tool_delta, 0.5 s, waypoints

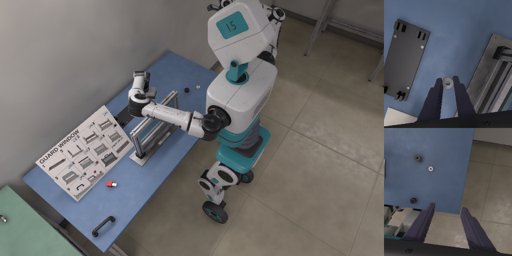R 161 1014 1314, 0 100 0, 58 0 81, 57. L -276 1245 1011, -1 100 1, 100 1 -9, 22. Base. Camera 2116, -1 82 57, 100 1 0

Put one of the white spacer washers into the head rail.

R499501499500500500500 L490499358500499500478 B500500500
